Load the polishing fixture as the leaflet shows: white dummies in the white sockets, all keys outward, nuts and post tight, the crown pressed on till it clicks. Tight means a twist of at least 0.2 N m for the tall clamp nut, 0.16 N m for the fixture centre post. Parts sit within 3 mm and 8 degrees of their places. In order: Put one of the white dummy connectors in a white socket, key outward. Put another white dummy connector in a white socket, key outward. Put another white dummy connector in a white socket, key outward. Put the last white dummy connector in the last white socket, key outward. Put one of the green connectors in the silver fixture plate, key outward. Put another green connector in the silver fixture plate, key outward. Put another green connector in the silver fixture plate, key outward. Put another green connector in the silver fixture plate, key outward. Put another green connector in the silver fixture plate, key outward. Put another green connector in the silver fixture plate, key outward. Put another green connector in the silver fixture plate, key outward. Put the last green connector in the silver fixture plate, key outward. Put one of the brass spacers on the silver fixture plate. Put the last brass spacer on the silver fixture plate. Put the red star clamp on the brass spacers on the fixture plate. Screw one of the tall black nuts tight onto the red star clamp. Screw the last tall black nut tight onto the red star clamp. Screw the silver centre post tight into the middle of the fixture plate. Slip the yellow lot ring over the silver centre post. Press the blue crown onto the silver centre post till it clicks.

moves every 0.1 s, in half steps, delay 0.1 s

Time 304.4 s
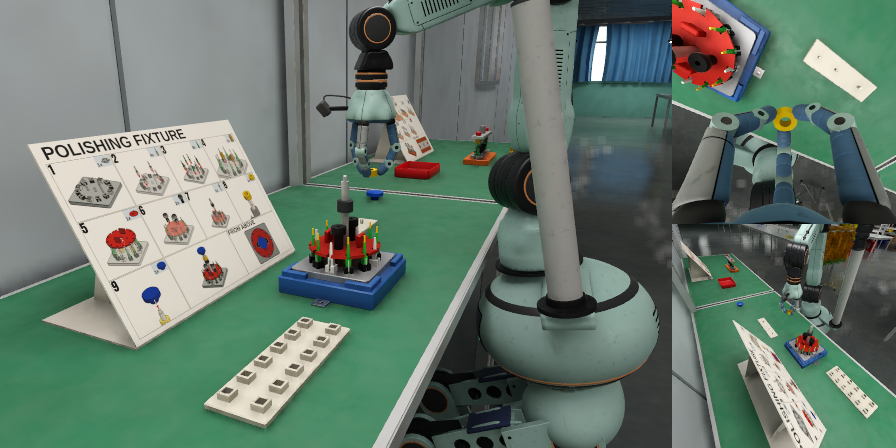C516 R515543481500600502541498591023t500482646i517510647m483510647e595460501

R464464405
R463464407
R465468411
R467474412498502500500
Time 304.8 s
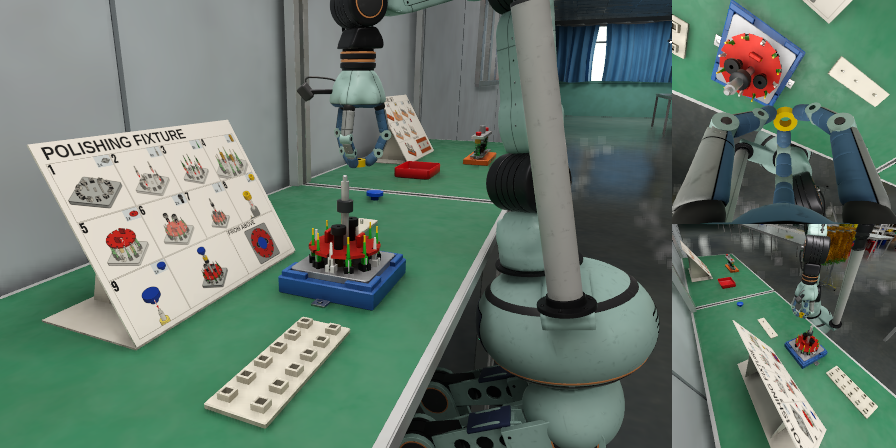C516 R507535461501600502541498591023t500482646i517510647m483510647e582461499

R475490430
R485512460
R494520487
R498512498498500502500
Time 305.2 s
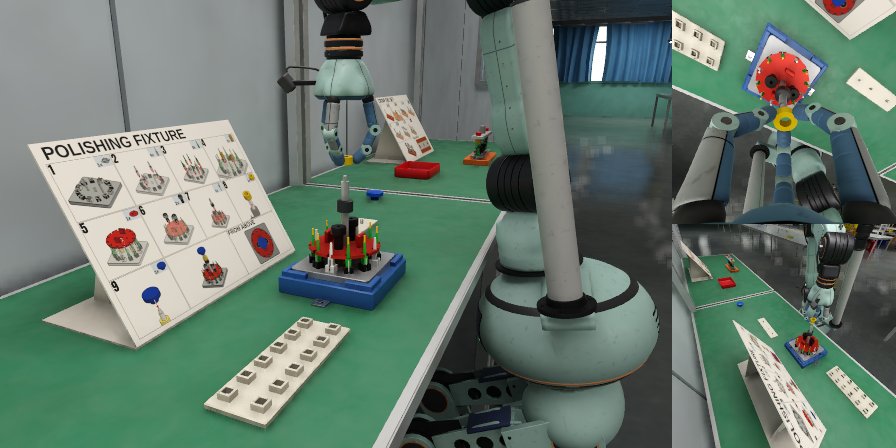C516 R503535449501600501542498591023t500482646i517510647m483510647e575462495

hold
hold
R500500500t500503499i494496497m506498498
hold
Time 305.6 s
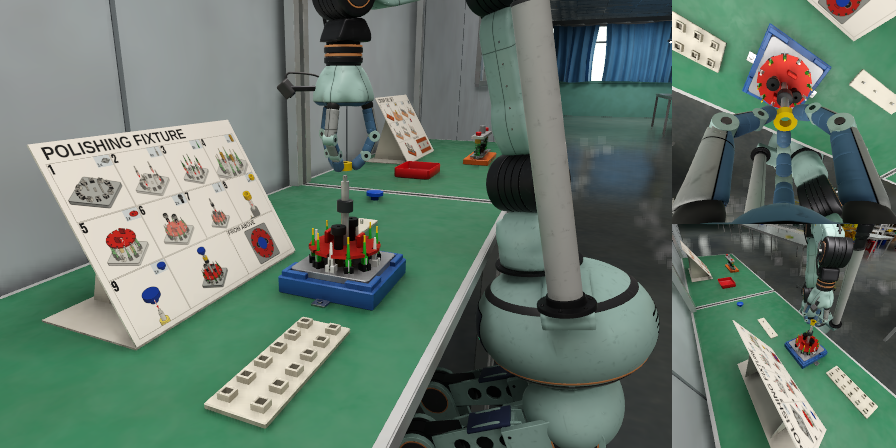C516 R503536449500600501542499591023t500482646i517510647m483510647e575462495

hold
R504502501
R506502499502500500500
R504504499
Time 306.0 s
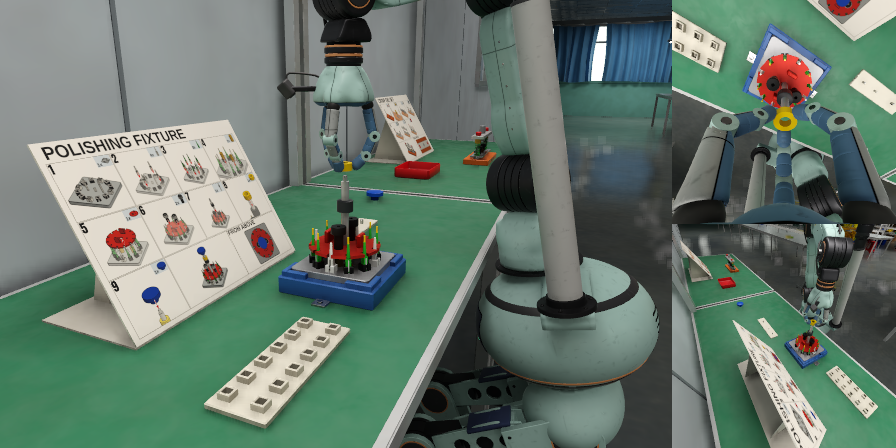C516 R503536449500600501542499591023t500481646i518509647m483510647e576462496

R502510500
R500510502
R500510502
R500512500
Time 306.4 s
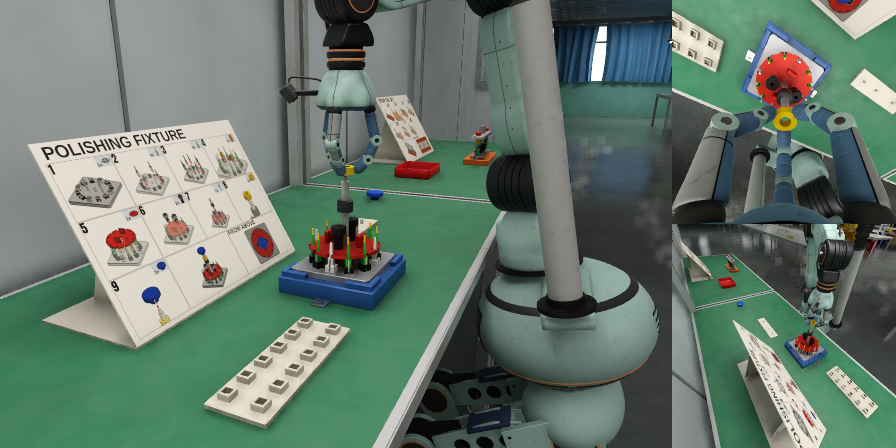C516 R503538449500600501542499591023t500481646i518509647m483510647e575462495

R500516500
R500518500
R500516500
R500510500
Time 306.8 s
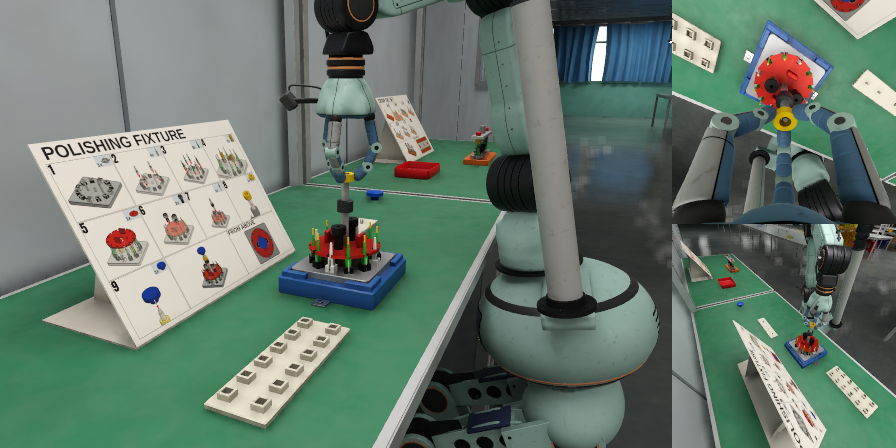C516 R503541449500600501542499591023t500481646i517509646m483510647e575462495

hold
hold
R500512500
R500520500i495498498
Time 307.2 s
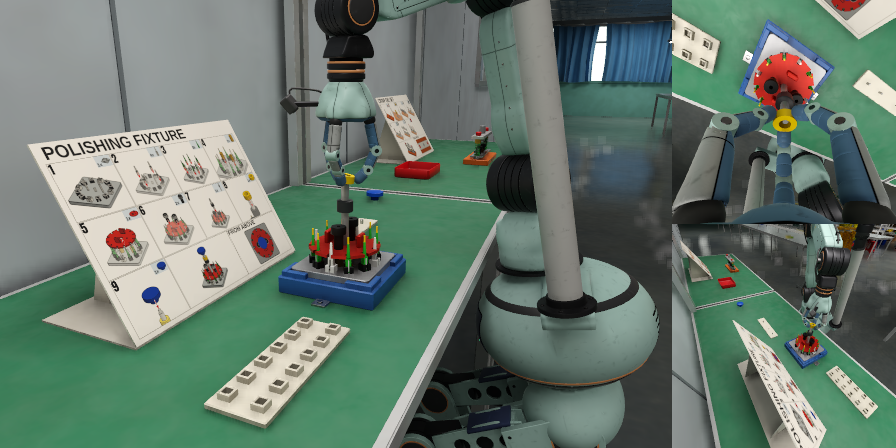C516 R503542449500600501542499591023t500481646i517509646m482510647e575462495

R500524500
R500526498
R498520498i498500500m502498499
R500516500t500501500i499500500
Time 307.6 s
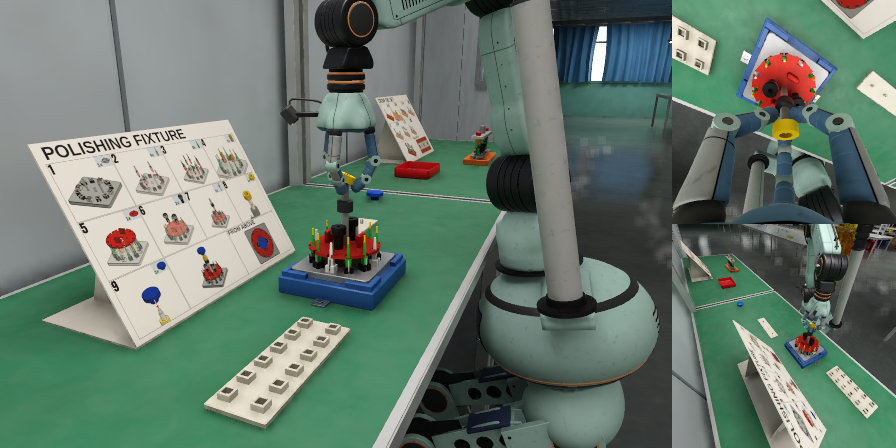C516 R503547449500600501542499591015t500484645i513507644m488508645e574462494

R502510500m500499500
R502506500
Rt500501500
Ri498499500
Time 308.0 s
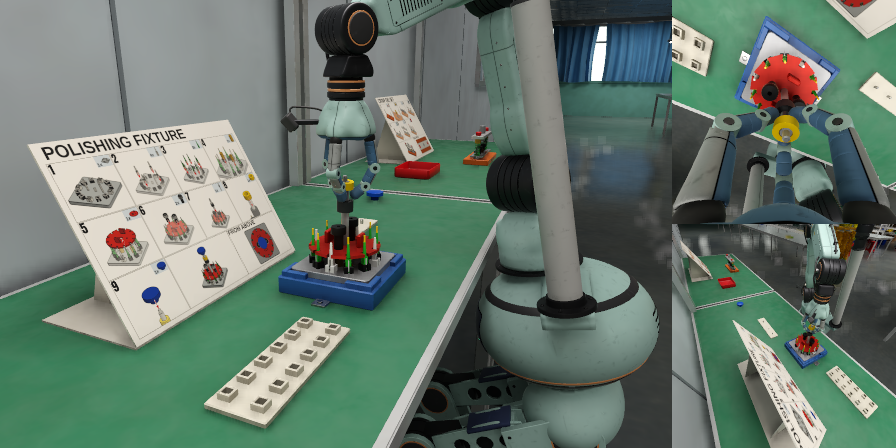C516 R504549449500600501542499591014t500485645i513508645m488507645e574462494

hold
hold
Ri499500500
Rt500496501i502502501m497502501
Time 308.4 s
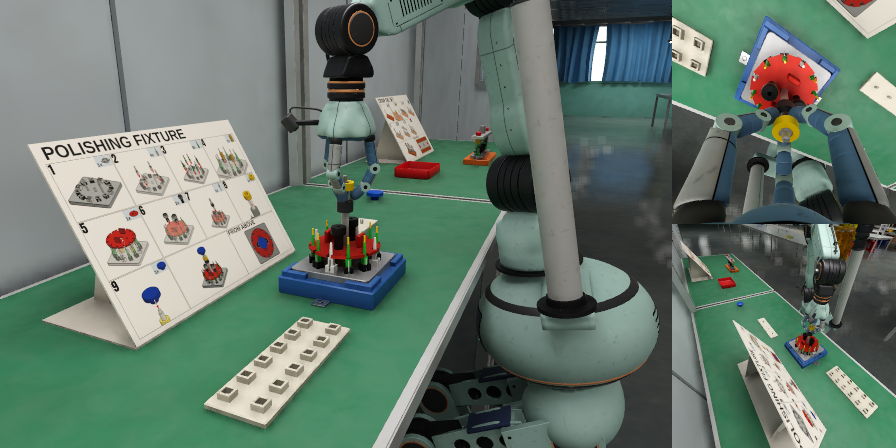C516 R504549449500600501542499591014t500485646i513507645m488507645e574462494

R500502500t500492501i507504501m493504502
Rt500492501m492504502
Rt500490500i509505500m491505501
hold
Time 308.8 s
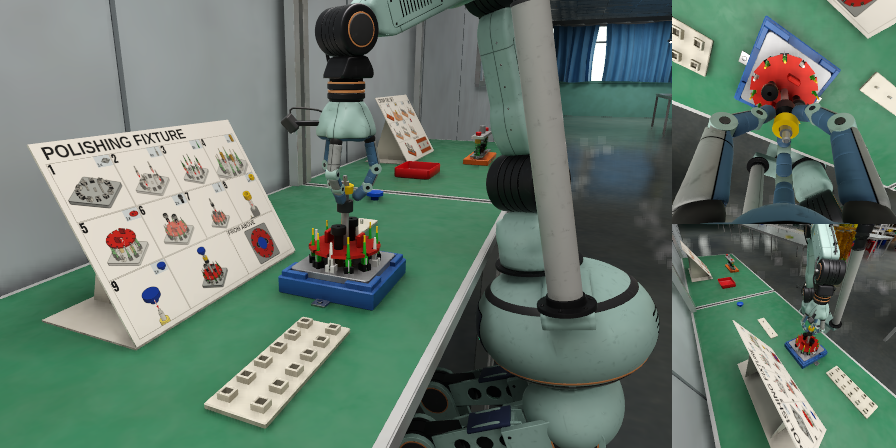C516 R504549449500600501542499591028t500478647i519511646m481511647e574462494

Rt500496500i504502500
hold
hold
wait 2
R500494500
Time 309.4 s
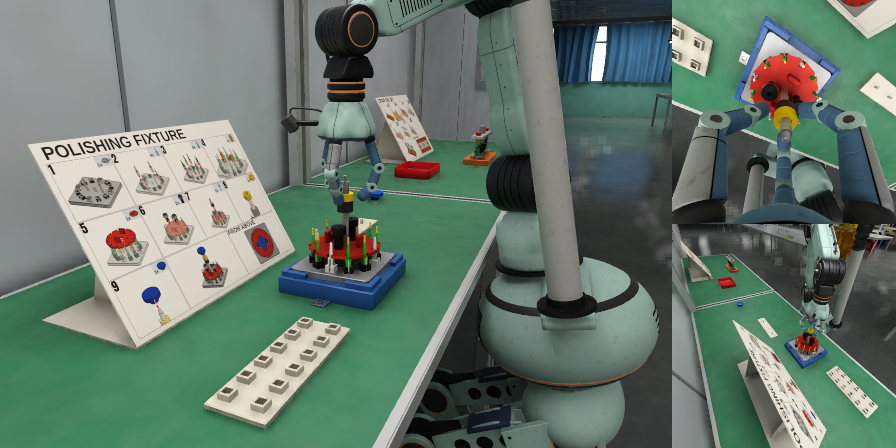C516 R504549449500600501542499591039t500473647i524513646m476513647e574462494

R500486500
R500474500
R500460500t500494500i505503500m495503500
R502442509t500485500i513508500m487508500
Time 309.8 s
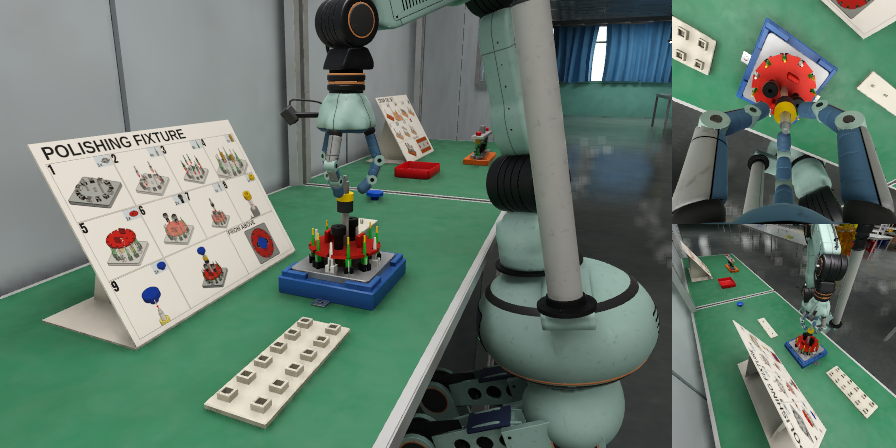C516 R504543449500600501542499591040t500472647i524514646m476514647e575462495

R506436524m488507500
R511466559
R515504591
R518524604
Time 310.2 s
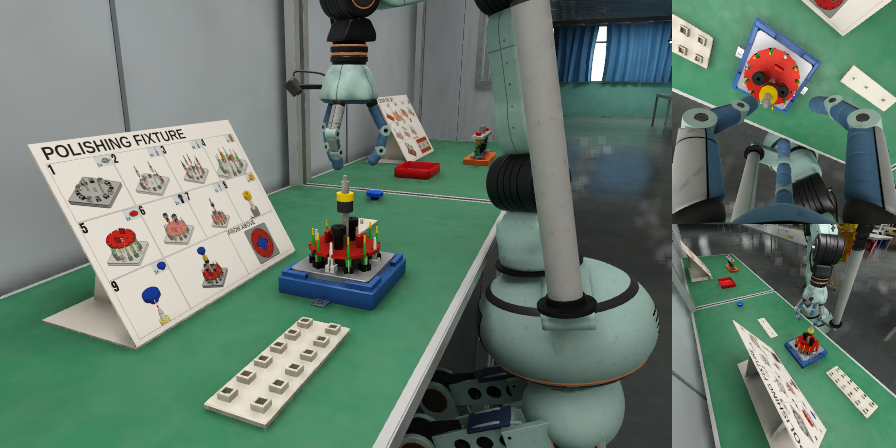C516 R506536461500600501542499591068t500458647i536521646m464521647e583461499

R520530604
R518528604
R518528605
R518528605
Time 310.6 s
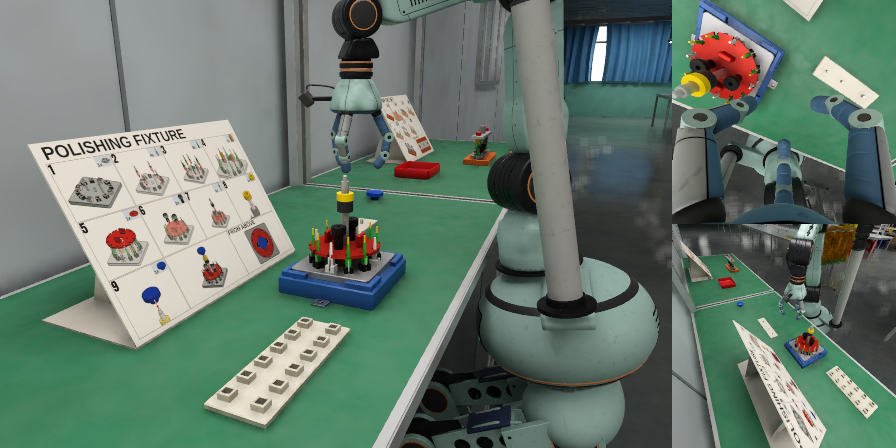C516 R510542484500600500542500591068t500458647i537521646m464521647e593460499

R518526604502498500500
R518526605
R517528609
R519528610
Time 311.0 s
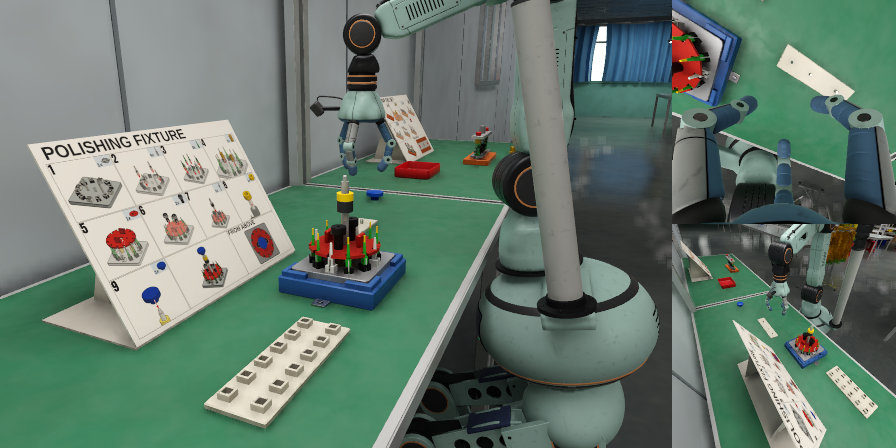C516 R514548507500600500541500591068t500458647i537521646m464521647e595459492

R520528606
R518530605
R517530607
R517528609
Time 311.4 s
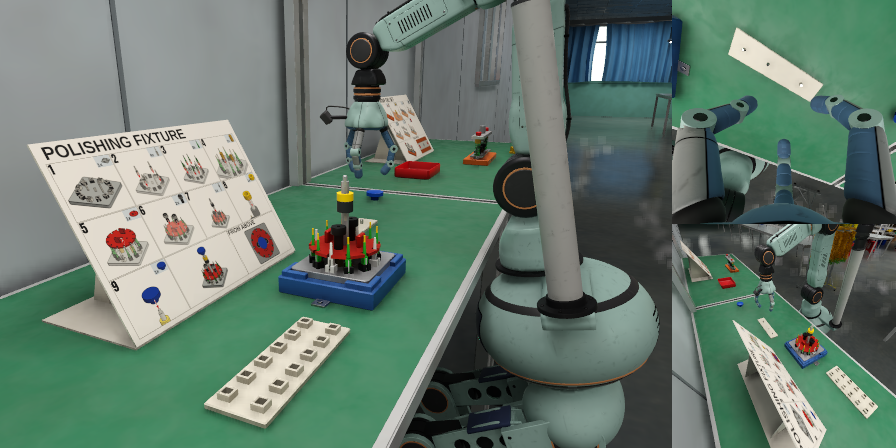C516 R518554530500600500541500591068t500458647i537521646m464521647e588460489

R517528609
R517528609502498498500
R517528607
R517530607
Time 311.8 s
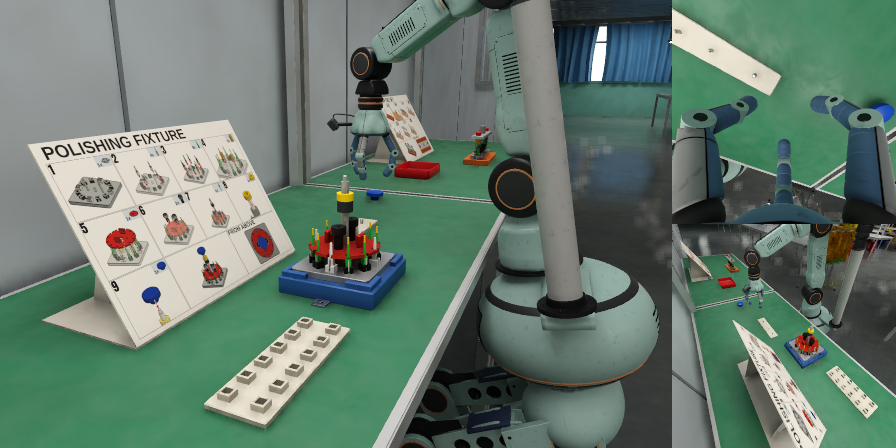C516 R522560554500600500541500591068t500458647i537521646m464521647e576462496

R515530609
R517530609
R517532609
R517532607
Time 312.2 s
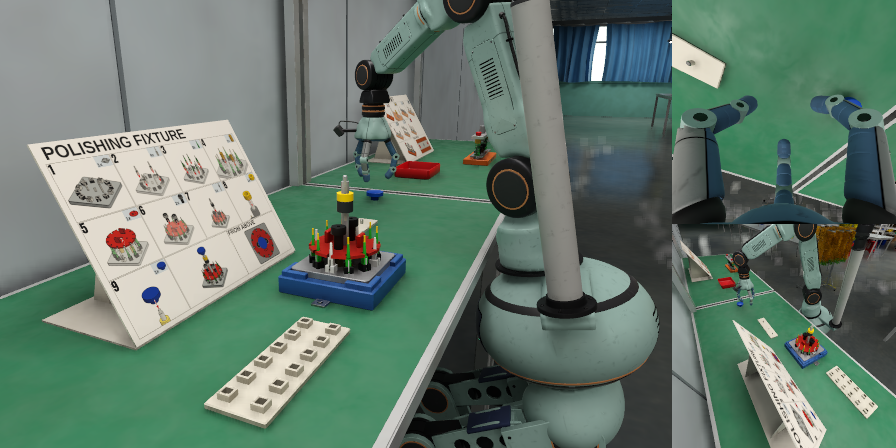C516 R525566577500600500541500591068t500458647i537521646m464521647e567467511

R516532605
R513536598
R511540588
R507544558
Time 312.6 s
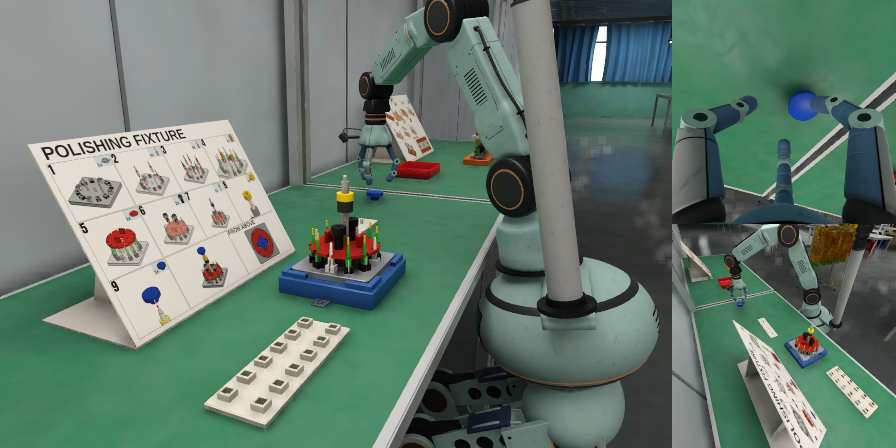C516 R528574599500600500541500591068t500458647i537521646m464521647e561475527

R503542525
R501524506
R500508500500500500500
R500502500
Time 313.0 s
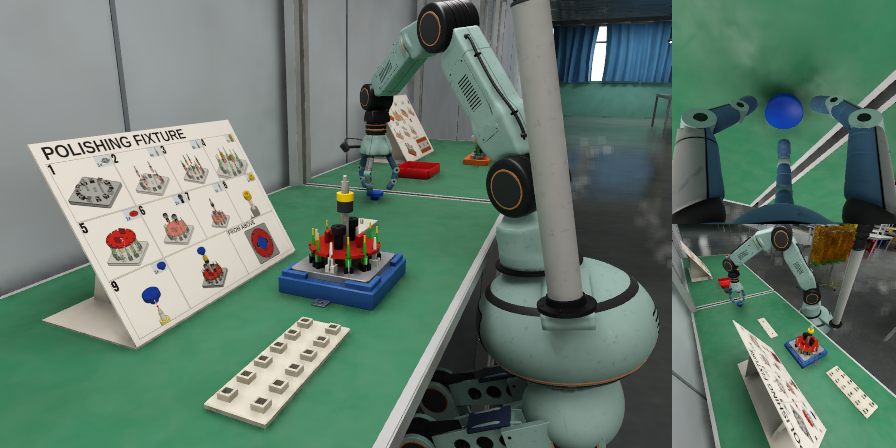C516 R529579602500600500541499591068t500458647i537521646m464521647e560477531

hold
hold
hold
R500508498
R501516496
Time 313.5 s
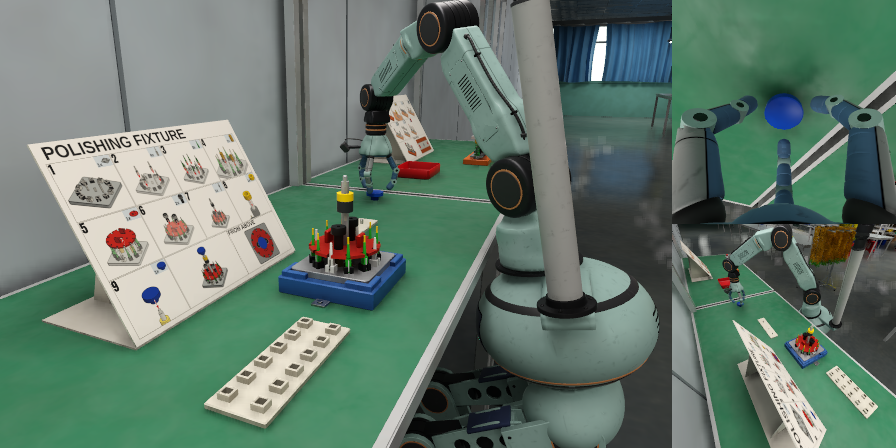C516 R529579602500600500541499591068t500458647i537521646m464521647e560478531

R500520498
R500518500
R500512500
hold
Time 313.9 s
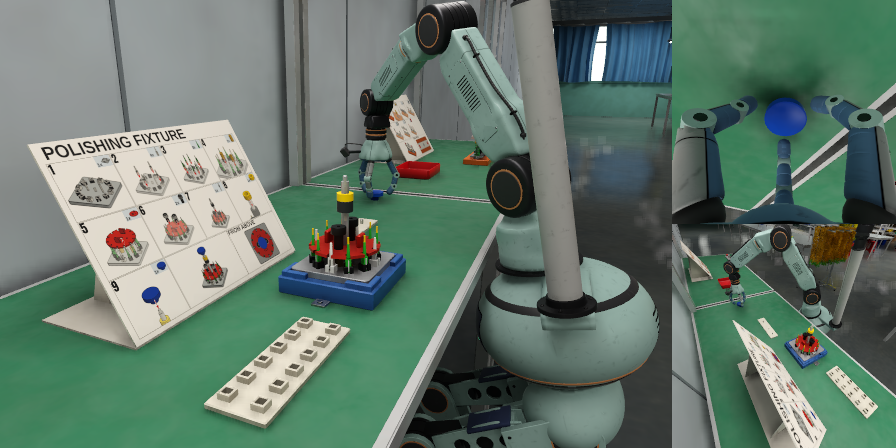C516 R529583602500600500541500591068t500458647i537521646m464521647e559478532

R500502500
Rt500505500i496498500m505497500
hold
Rt500505500i496498500
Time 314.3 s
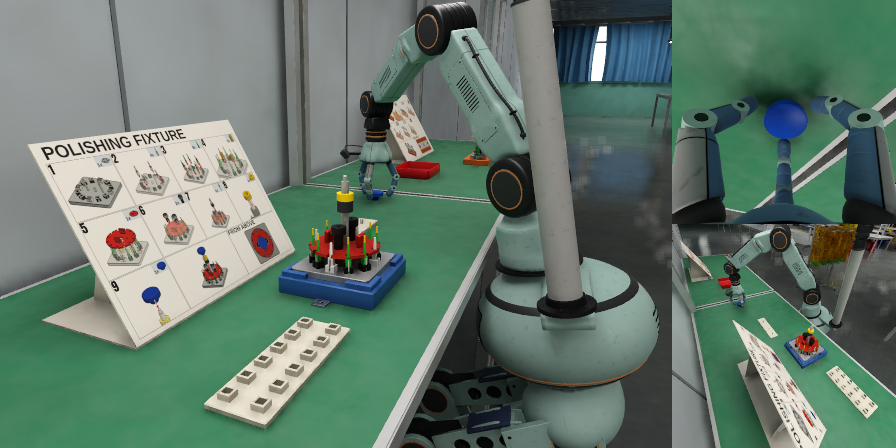C516 R529584602500600500541500591062t500461647i534520646m467519647e559478532

Rt500505500i496497500m505497500
Rt500505500i496497500m505497500
Rt500505500i496498500m505497500
Rt500505500i496498500m505497500
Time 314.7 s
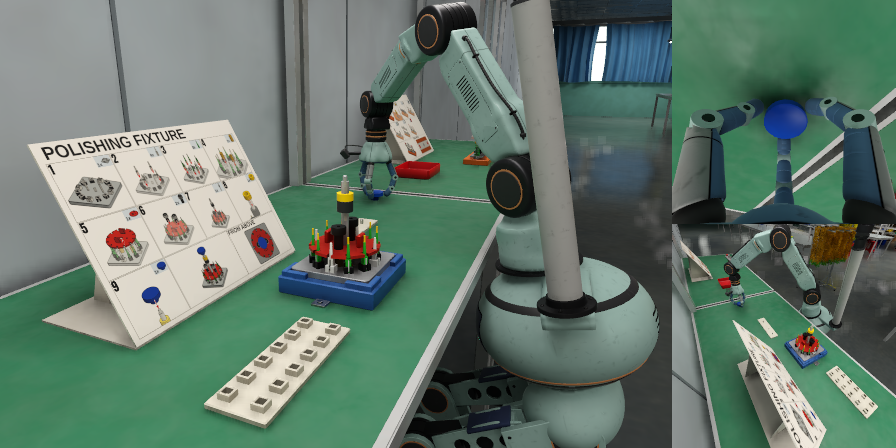C516 R529584602500600500541500591051t500467647i530517646m472516647e559478532

Rt500505500i496498500m505497500
Rt500505500i496498500m505497500
Rt500503499i496498499m505497498
Rt500508497i490494496m511494495
Rt500513495i484490493m517490492
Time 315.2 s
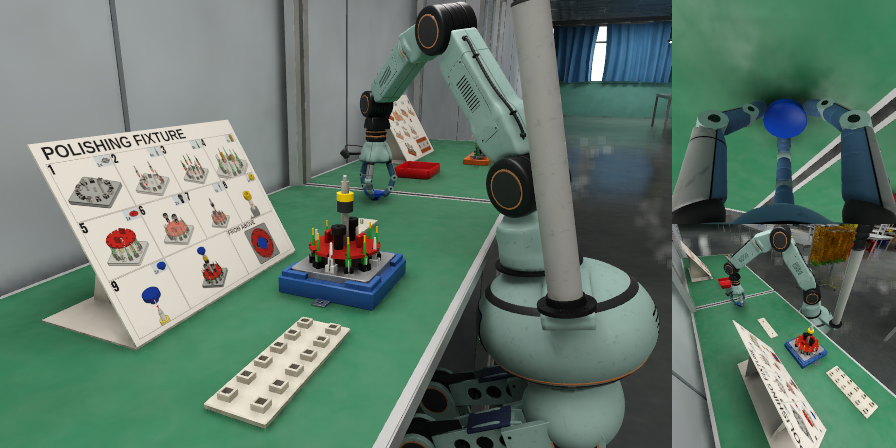C516 R529584602500600500541500591046t500470647i528517647m474515647e559478532

Ri483490493
Ri484491494
hold
hold
R500482498i484492494
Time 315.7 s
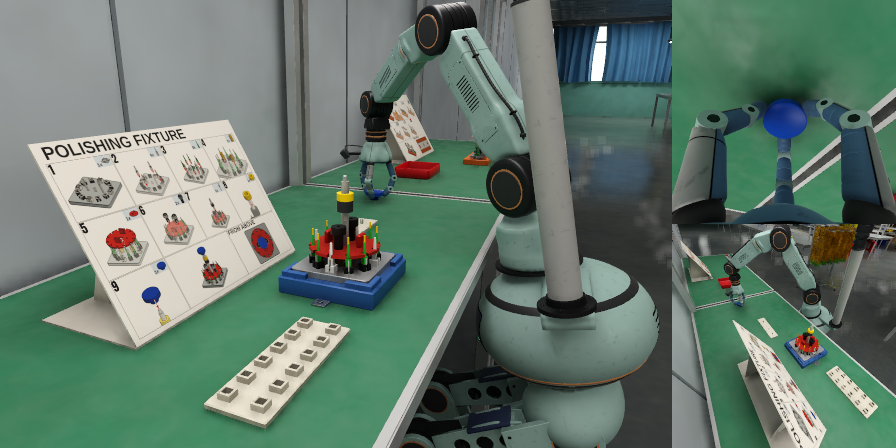C516 R529584602500600500541500591044t500470646i528515646m476514646e559478532

R500464490
R495456462
R487456432
R485460413
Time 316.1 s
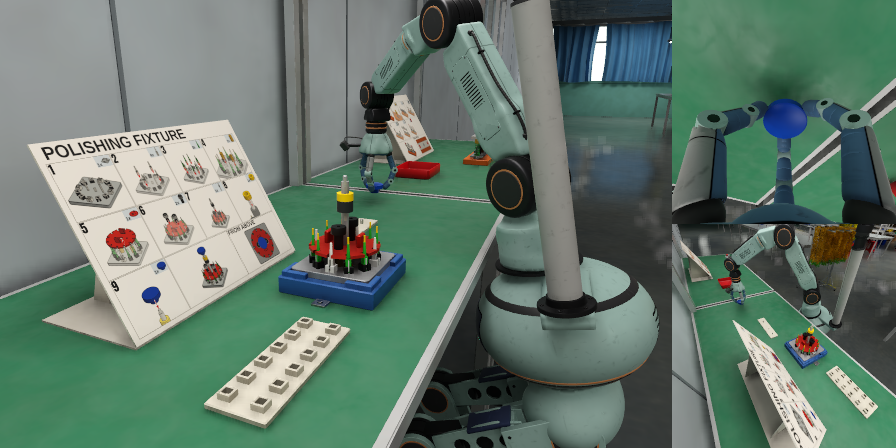C516 R528575594500600501541499591044t500470646i528516646m476514646e562473524

R486464405
R483466403
R481468402
R481468400
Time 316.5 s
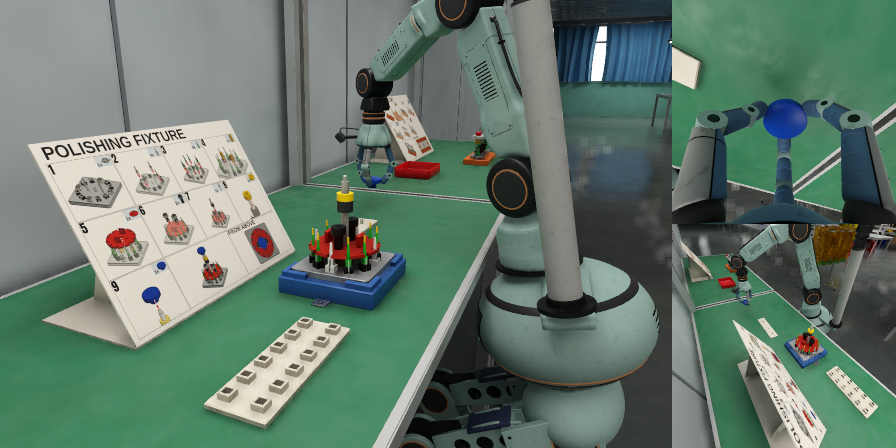C516 R524568573500600501541499591044t500470646i528516646m476514646e568466508

R483470399
R483468399
R483466401
R483466399
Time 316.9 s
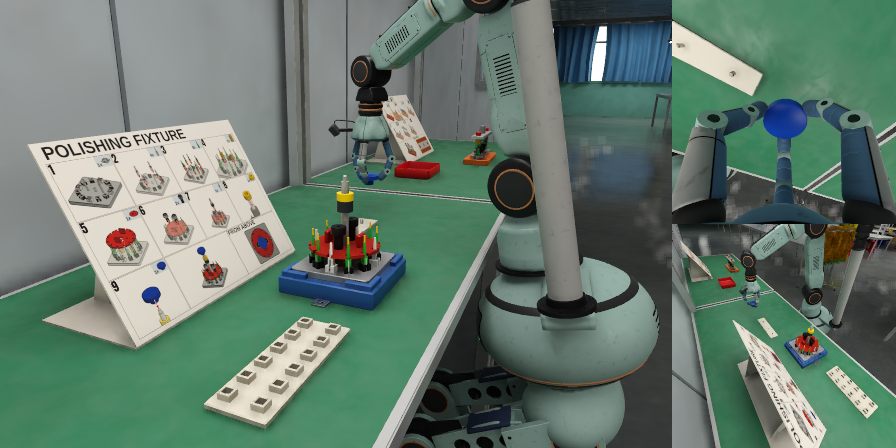C516 R520561551500600501541499591044t500470646i528516646m476514646e577461495

R483466399
R481466398
R481466400498502500500
R481466398
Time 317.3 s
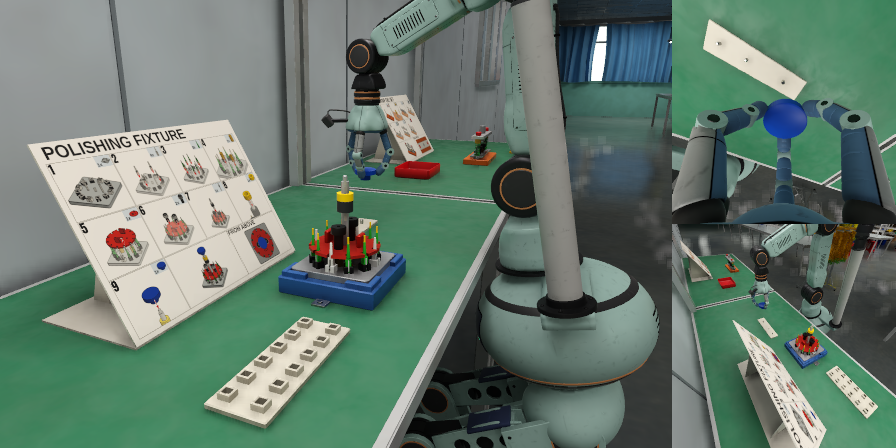C516 R517553528501600502541498591044t500470646i527516646m476514646e588460489

R482468396
R481468398
R481468400
R481468400
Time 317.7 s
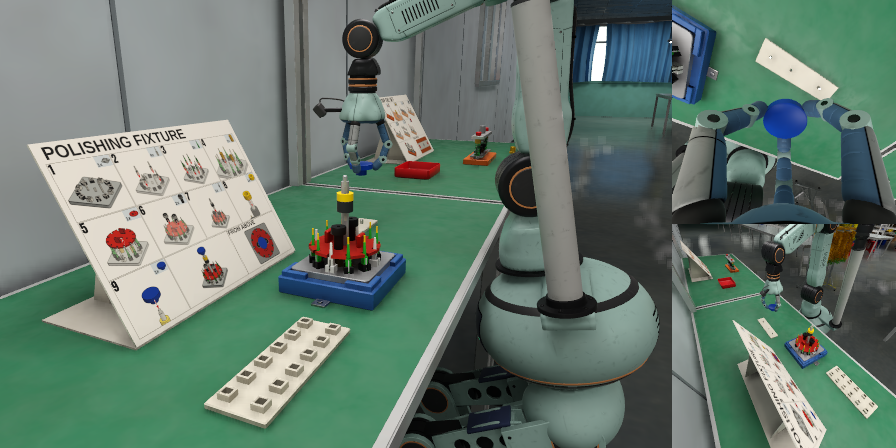C516 R513546506501600502541498591044t500470646i527516646m476514646e595459493

R481466398
R479466398
R478468398
R480470396
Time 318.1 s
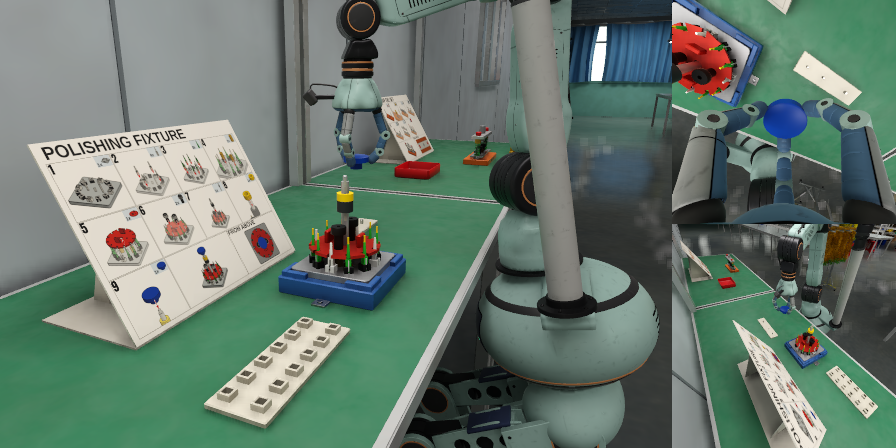C516 R509539485500600502541498591044t500470646i527516646m476514646e593460499

R482472395
R484472397
R485470399
R485476403498502500500
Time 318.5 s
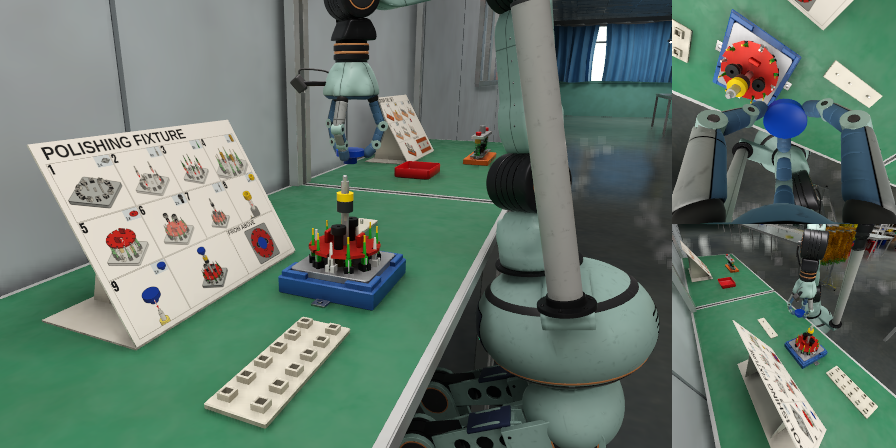C516 R506532462500600502541498591044t500470646i527516646m476514646e583461499

R487486412
R491506441
R495524473
R498520491
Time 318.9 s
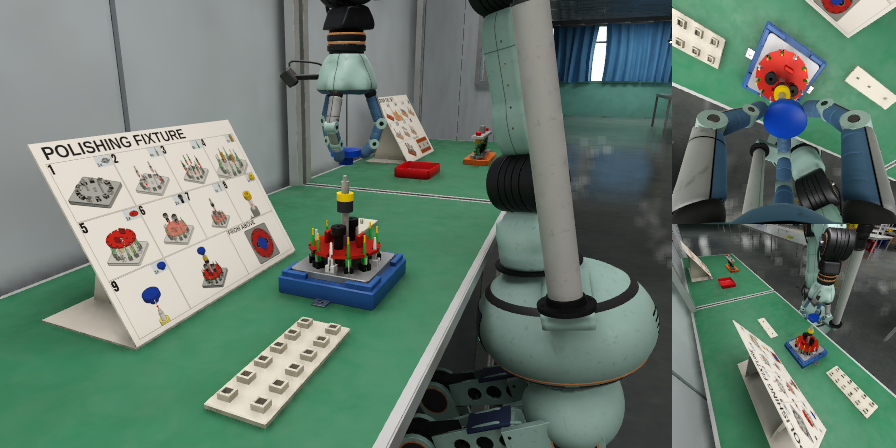C516 R504533449501600501542499591044t500470646i527516646m476514646e576462496

hold
hold
hold
Rt500513495i485490494
hold
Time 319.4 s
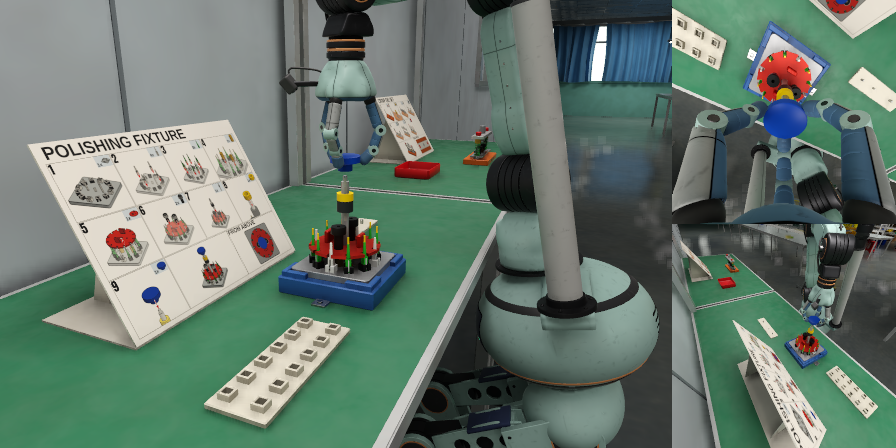C516 R504534449501600501542499591044t500470646i527516646m476514646e576462496

hold
R498506500500500502500
R498510500499500504500
R500510500
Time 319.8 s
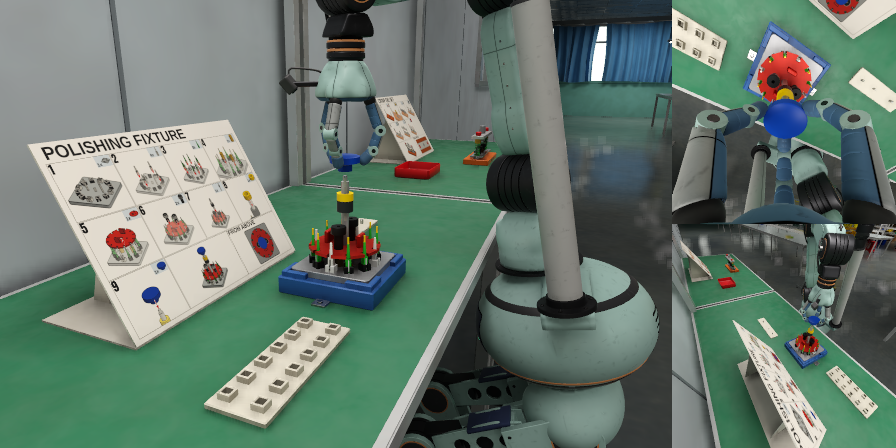C516 R503535449500600501542500591044t500471646i528516646m476514646e576462496

R500510500
R500512502
R500514500
hold
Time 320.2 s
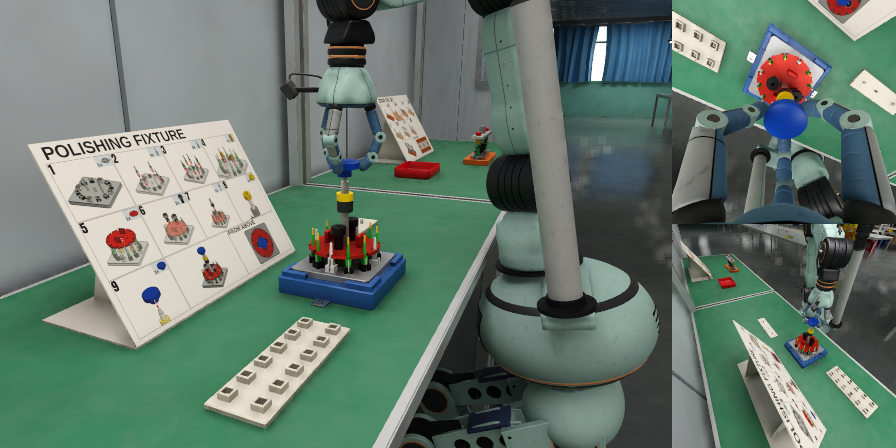C516 R503537449499600500542500591044t500471646i528516646m476514646e576462496

hold
hold
R498504500
R498508500
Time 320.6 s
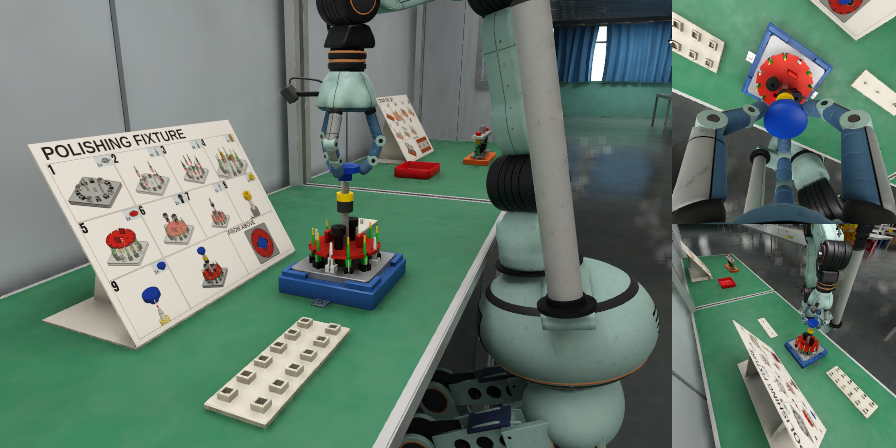C516 R503538449499600500542500591044t500471646i528516646m476515646e576462496

R498508500
R498508500
R498510500
R498510500
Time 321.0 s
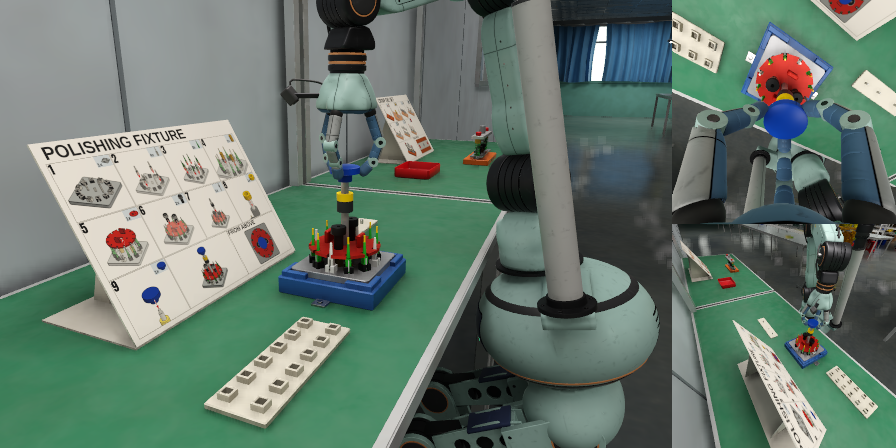C516 R503539449499600500542500591044t500471646i527516646m475515646e576462496

Rt500512496m515489494
hold
hold
R498512500
R498514500
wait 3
R498510500t500506498i492495498m508495498
R498508500t500500499i499500500m501500500
R498506500t500498500i502501500m498501500
R498502498t500496500i504502500m497502500
R500486500t500491501i508504500m492505500
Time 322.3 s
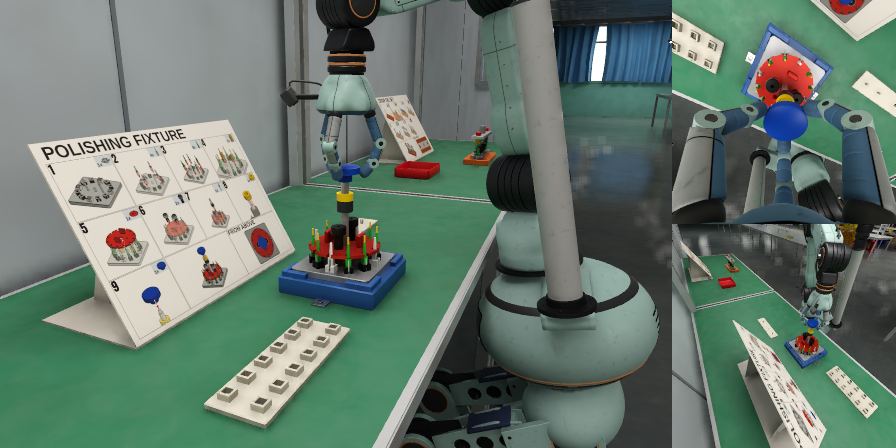C516 R503539449499600500542500591049t500469646i529518646m473516646e576462496

R500470500t500491501i508504501m491505500
R502450502i504501501m493503500
R505436505t500494500i503501500m495503500
R528434514t500486500i510506500m489506500
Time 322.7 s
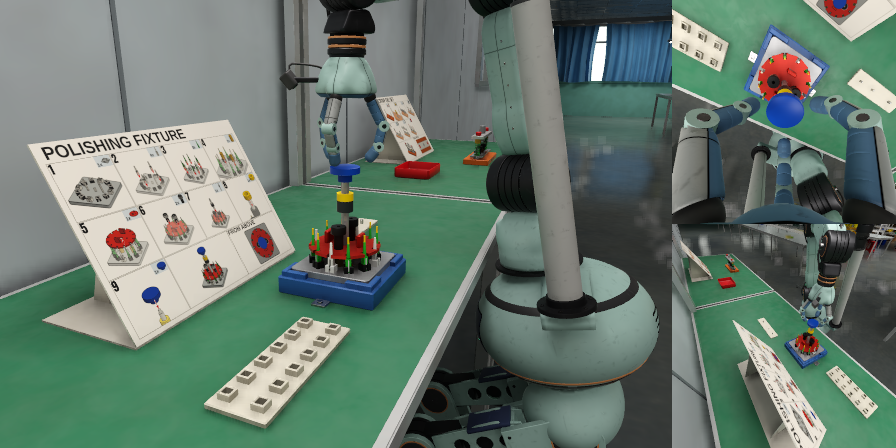C516 R504529449499600500542500591066t500460647i536520647m464520647e578461497

R553442523500500498500i510506500
R565456531
R563470531
R550478524500500498500
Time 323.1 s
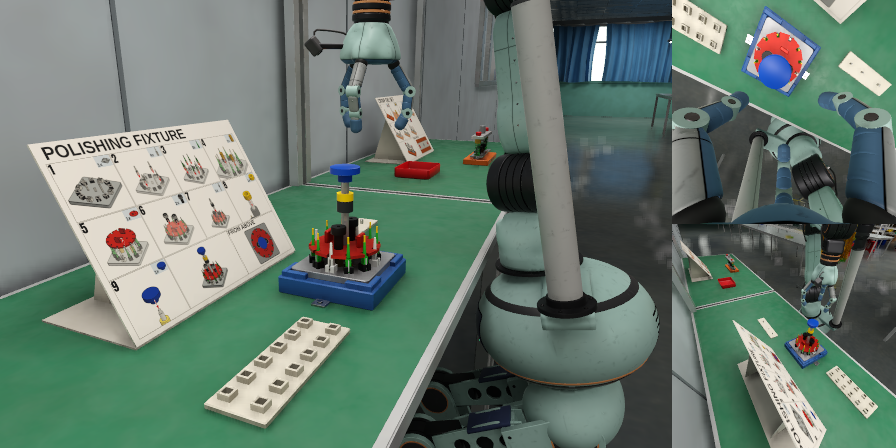C516 R516519455499600500542500591089t500447647i545526647m455526647e589461505

R533486517
R515494507
R504498501
R500500500500500498500
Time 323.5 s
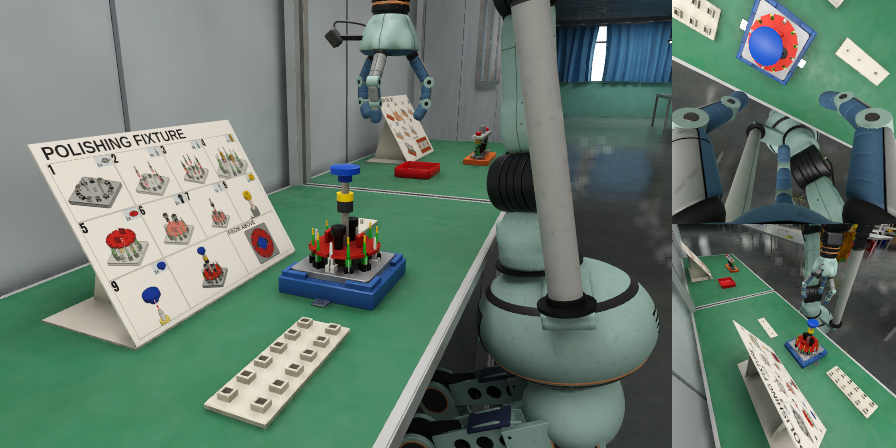C516 R521517457500600500542500591089t500447647i545526647m455526647e592462508

hold
hold
hold
hold
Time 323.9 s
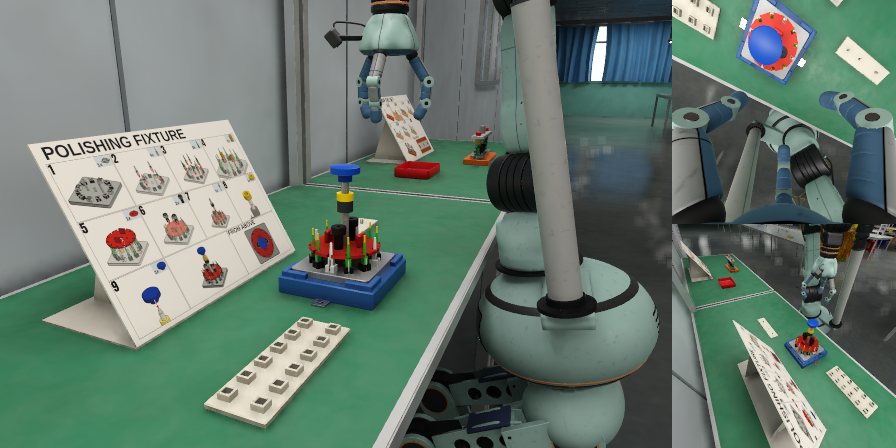C516 R521517457500600501542499591089t500447647i545526647m455526647e592461507

hold
hold
hold
hold
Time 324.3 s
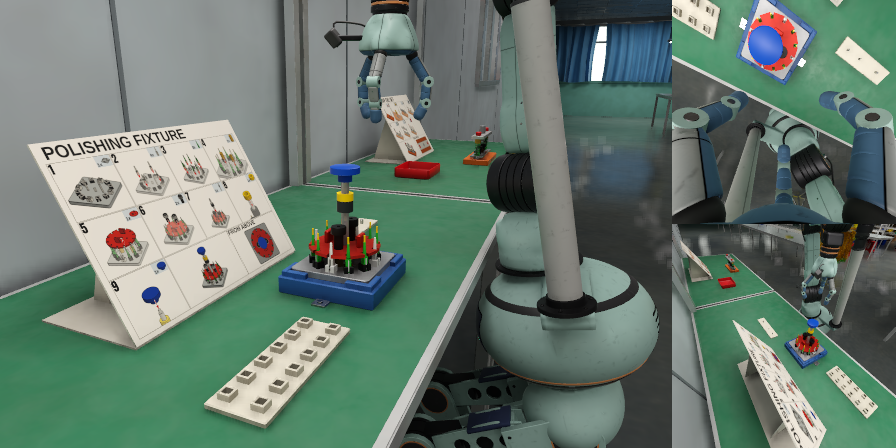C516 R521517457500600501542499591089t500447647i545526647m455526647e592461507

hold
hold
hold
hold
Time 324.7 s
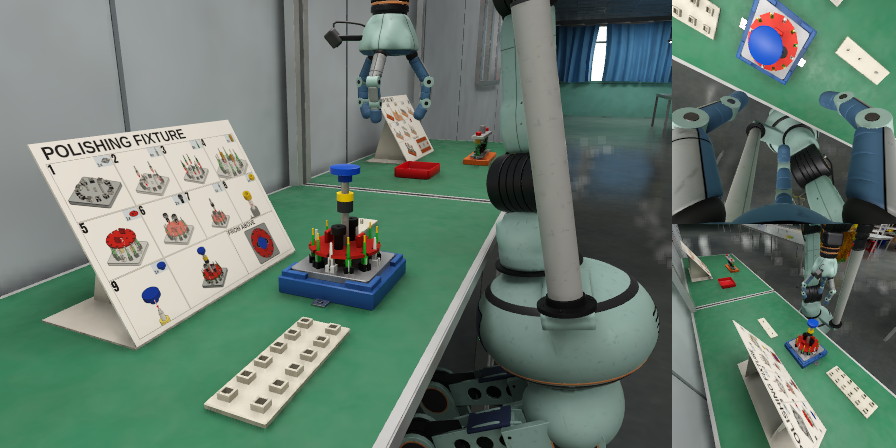C516 R521517457500600501542499591089t500447647i545526647m455526647e592461507

done
